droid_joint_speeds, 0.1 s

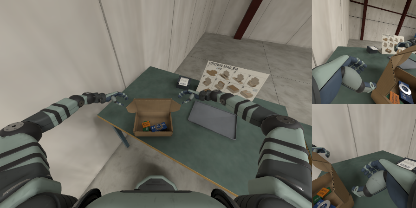R joints 87 48 70 69 5 -42 -38, 602 -169 1045, -25 80 -54, 95 32 5, 47, tips 12 10 104, 18 69 105, 3 69 105, -11 70 102. L joints 84 54 76 71 12 -45 -44, 583 209 1043, -24 -81 -54, -95 31 -4, 47, tips 12 -10 105, 18 -69 106, 3 -69 105, -10 -70 102. Torso joints 829. Base. Head 0 50. Camera 132 0 1557, 64 0 -77, 0 -100 0

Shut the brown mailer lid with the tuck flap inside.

[-0.16, 0.29, 0.09, 0.75, -0.13, 0.62, -0.19, 0.42, 0.000, 0.000, 0.000, 0.000, 0.000, 0.000, 0.000, 0.000, 0.000, 0.000, 0.000, 0.000, -0.34, 0.19, 0.38, 0.58, 0.11, 0.50, -0.27, 0.42, 0.000, 0.000, 0.000, 0.000, 0.000, 0.000, 0.000, 0.000, 0.000, 0.000, 0.000, 0.000, 0.033, 0.000, 0.000, 0.00, 0.00, 0.00]
